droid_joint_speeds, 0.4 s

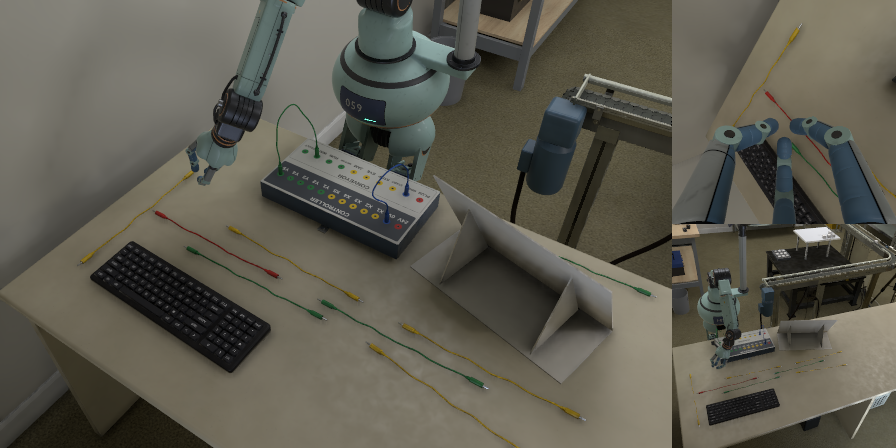R joints 1 46 89 -48 44 -64, 575 -138 168, 9 -52 -85, -14 84 -53, 16, tips 0 -16 147, 14 8 147, -14 9 147. Torso joints 311. Base. Camera 1336 759 1147, -58 -39 -71, -56 83 0

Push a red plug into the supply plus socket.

[0.03, 0.83, -0.94, -0.32, 0.50, 0.34, 0.89, 0.000, 0.000, 0.000, 0.000, 0.000, 0.000, 0.000, 0.000, 0.000, 0.000, 0.000, 0.000, 0.000]
